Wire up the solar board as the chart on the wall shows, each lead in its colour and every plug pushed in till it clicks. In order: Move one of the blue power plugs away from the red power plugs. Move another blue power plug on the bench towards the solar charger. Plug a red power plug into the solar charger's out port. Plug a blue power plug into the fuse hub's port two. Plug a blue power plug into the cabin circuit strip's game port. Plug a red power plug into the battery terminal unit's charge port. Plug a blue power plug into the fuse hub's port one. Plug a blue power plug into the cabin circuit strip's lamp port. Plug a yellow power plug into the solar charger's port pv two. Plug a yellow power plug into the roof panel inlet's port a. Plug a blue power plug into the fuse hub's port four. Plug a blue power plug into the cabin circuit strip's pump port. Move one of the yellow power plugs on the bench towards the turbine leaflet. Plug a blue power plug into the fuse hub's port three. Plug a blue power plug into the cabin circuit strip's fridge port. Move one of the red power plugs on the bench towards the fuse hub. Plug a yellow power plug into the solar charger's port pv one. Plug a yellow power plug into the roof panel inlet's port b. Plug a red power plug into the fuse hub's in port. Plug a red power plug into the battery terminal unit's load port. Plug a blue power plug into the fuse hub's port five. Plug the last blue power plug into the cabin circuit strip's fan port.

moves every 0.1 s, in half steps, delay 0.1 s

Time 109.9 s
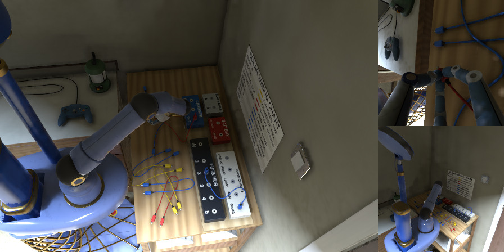C556 R465817478434569530563573472005t500495642i512505644m488505644e472715413

R549450490514488482500i478493486
R564444487523482474500
R575444481527476466500t500508495m522493486
R580448478530470459500
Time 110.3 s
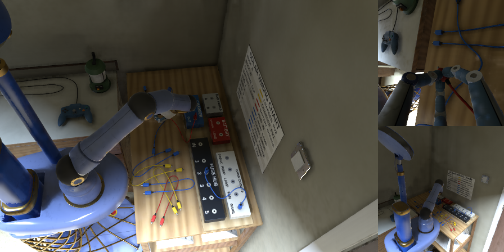C556 R477806476441574533575565489005t500495642i512505644m488505644e471708407

R578456479530466456500
R577466477529466455500
R573472475526466454500t500508496i477493486
R571474476524466454500
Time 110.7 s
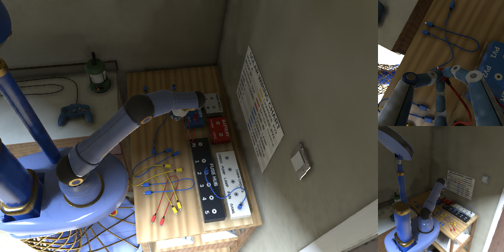C556 R495798471459582539591535522004t500495642i512505644m488506644e470702399

R571478479523464452500
R572480481520464452500m523493486
R572480484517464451500t500507496
R574480490516464450500
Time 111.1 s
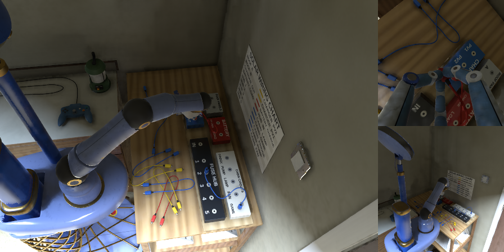C556 R511793467478587544587497550004t500496642i512505644m488506644e470700393

R577482497513464449500
R579488505510464449500i476493485
R581498521509464450500t500506496
R581514531506464449500
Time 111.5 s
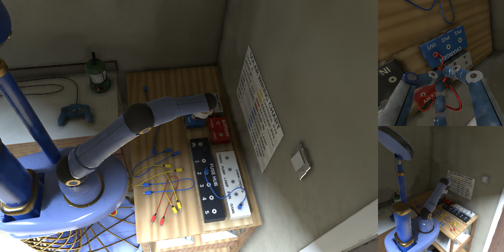C556 R529790467498587549561463569004t500496642i512505644m488506644e474702390

R571542528504468450500m524493485
R558568516503474456500
R538576505502482472500
R523572501501490484500t500505497i476493484
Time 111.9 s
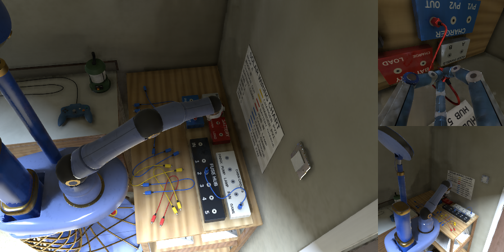C556 R543798472513584552531446578004t500496642i512505644m488506644e479710391

R508560501
R502544499500502497500
R504524495t500511493i480490487m520490487
R510510493
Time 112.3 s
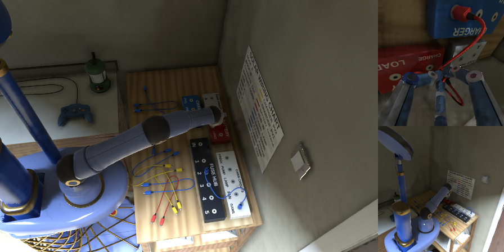C556 R546811472517583554524444579004t500496642i512505644m488506644e483718391

R516502491500500500500
R517500490
hold
R503500498
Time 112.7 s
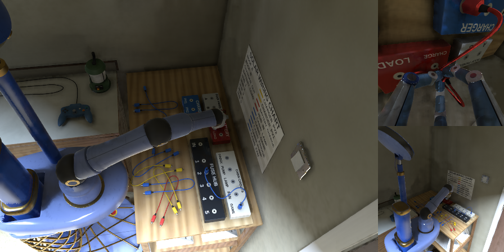C556 R549813470517583554524444579004t500496642i512504644m488505644e485721391

hold
hold
hold
R500500500497500502500
R500504500495500503500
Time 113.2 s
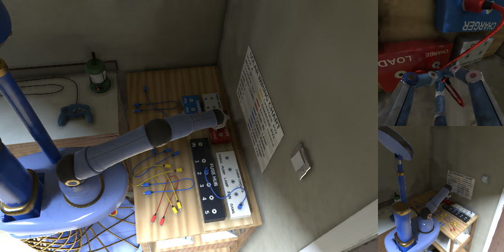C556 R549813470517583553524444579004t500496642i512504644m488505644e485721391

R500506500
R500506500498500501500
R500504500
R500506500
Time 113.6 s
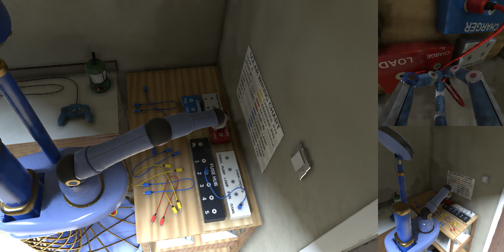C556 R549814470515584551525447581004t500496642i512504644m488505644e485722392

R500508500
R500508500
R500510500
R499512498
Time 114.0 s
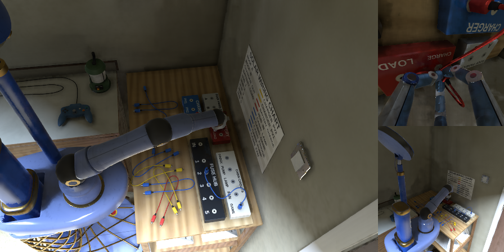C556 R550815470515584551525446581004t500496642i512505643m488505644e485722392

R499514498
R500516500
R500518503
R500518503
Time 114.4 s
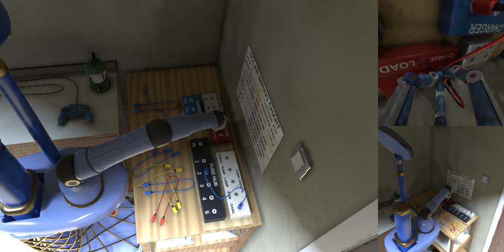C556 R549817470515584552525446581002t500499640i512504643m488505643e486723392

R498516501
hold
hold
R501500502500500500500
hold
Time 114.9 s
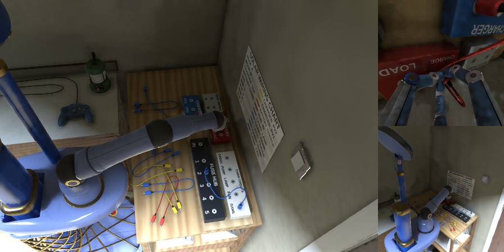C556 R549817470516584552525446580002t500499640i512504643m488505643e486724392

hold
R500502500
R500500500
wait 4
R500506500500502500500t500503498i483493490m517492490
R498506501t500487503i498502498m502501498
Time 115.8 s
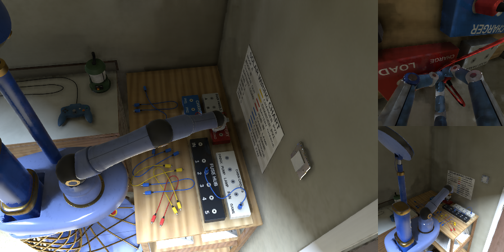C556 R549817470516584552525446581002t500499640i512504643m488505643e486724392

R496486501498500501500t500474506i516512503m484511503
R491460501494498502500t500469506i523516503m478515503
R482432506481502508500t500469503i523515503m478515503
R471418508466508517500i512508501m488508501
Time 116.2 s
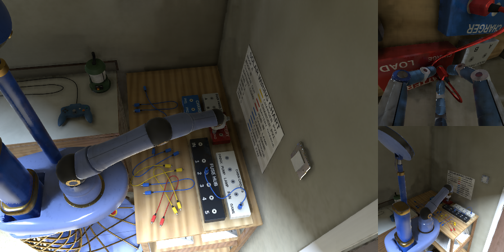C556 R548812470515586549526449582046t500471646i528515646m472516646e482718396

R466414511455520522500t500492500i504503500m496503500
R459418514451532525500t500501500
R440434530462544522500
R422454545474554518500
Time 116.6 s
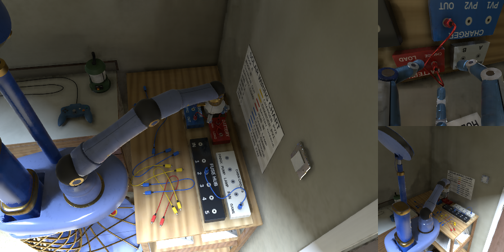C556 R540794472505598518547481586066t500459647i535520646m465521647e473716413

R412474552492560516500
R412490555506562515500
R418502553513562515500
R424508552516560516500
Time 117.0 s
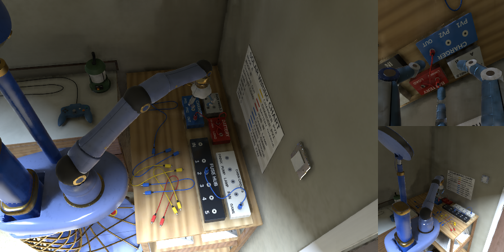C556 R521790483500599514582492557065t500460647i535520646m465521647e463709419

R428512551518560519500
R431514549518560522500
R433516547518560522500
R433518547517558524500
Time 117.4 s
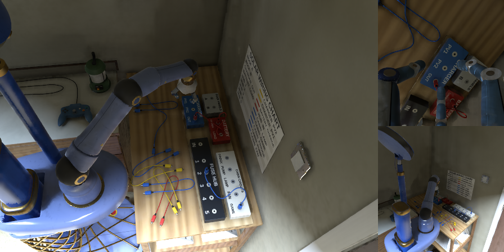C556 R507792493496597525598499519065t500460647i535520646m465521647e458705420

R435518546518556529500
R436520548518556529500
R434520549518556532500
R431520549517554534500
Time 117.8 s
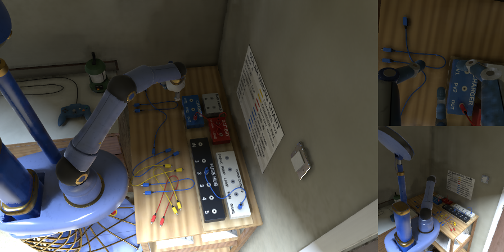C556 R491797505492591541593522472065t500460647i535520646m465521647e453702422

R431524549515552536500
R430526550517550537500
R423528554516548540500
R421530558514548541500
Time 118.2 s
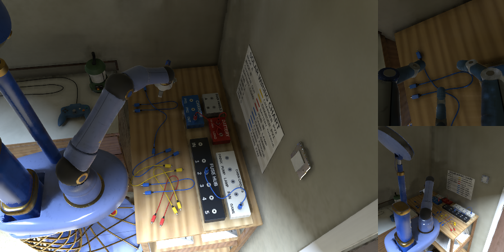C556 R477802515487583554570546446065t500460647i535520646m465521647e452703424

R420536559514544541500
R424542556513538540500
R442550543510530532500
R458556530509520523500
